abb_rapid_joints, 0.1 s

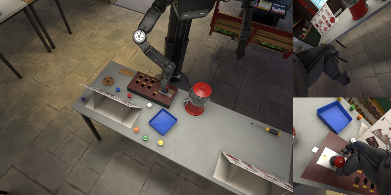R joints 41 48 -75 91 41 -71 101, 458 -261 918, -23 29 -93, 58 -72 -37, 42, tips 12 11 104, 20 66 105, 5 66 105, -8 34 54, -18 33 48. L joints -50 65 7 114 48 -22 5, 308 374 953, 0 0 -100, -94 35 0, 33, tips 13 -8 92, 13 -70 93, 5 -37 62, -8 -34 55, -18 -33 50. Torso joints 941. Base. Camera 1244 -587 2090, -53 11 -84, 21 98 0
T_ROB_R: MoveAbsJ [41.4,48.3,-74.8,91.1,41.4,-71.4,101.4], vmax, fine, tool0;
T_ROB_R: g_MoveTo 41.7;
T_ROB_R: Set_thumb [12.2,11.5,104.0];
T_ROB_R: Set_index [20.2,65.7,105.2];
T_ROB_R: Set_middle [5.4,65.8,104.9];
T_ROB_R: Set_ring [-8.1,33.5,54.2];
T_ROB_R: Set_little [-18.4,32.9,47.8];
T_ROB_L: MoveAbsJ [-50.4,65.1,6.8,114.2,48.0,-21.5,5.1], vmax, fine, tool0;
T_ROB_L: g_MoveTo 32.9;
T_ROB_L: Set_thumb [12.6,-8.1,92.0];
T_ROB_L: Set_index [12.5,-70.4,92.6];
T_ROB_L: Set_middle [4.7,-37.0,62.1];
T_ROB_L: Set_ring [-8.2,-33.7,55.3];
T_ROB_L: Set_little [-18.1,-32.9,50.3];
Set_torso [940.7];
Set_base [0.0,0.0,0.0];

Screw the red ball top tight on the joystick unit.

T_ROB_R: MoveAbsJ [43.9,50.3,-78.6,91.3,43.2,-61.7,74.9], vmax, fine, tool0;
T_ROB_R: g_MoveTo 40.6;
T_ROB_R: Set_thumb [12.5,12.3,104.0];
T_ROB_R: Set_index [19.8,65.9,105.2];
T_ROB_R: Set_middle [5.3,65.7,104.8];
T_ROB_R: Set_ring [-8.1,33.6,55.7];
T_ROB_R: Set_little [-17.4,32.9,49.8];
T_ROB_L: g_MoveTo 33.1;
T_ROB_L: Set_thumb [12.4,-8.5,91.8];
T_ROB_L: Set_index [12.5,-69.6,92.2];
T_ROB_L: Set_middle [4.7,-37.0,61.7];
T_ROB_L: Set_ring [-8.2,-33.8,54.8];
T_ROB_L: Set_little [-18.0,-32.9,50.3];
Set_base [0.0,-0.1,0.0];
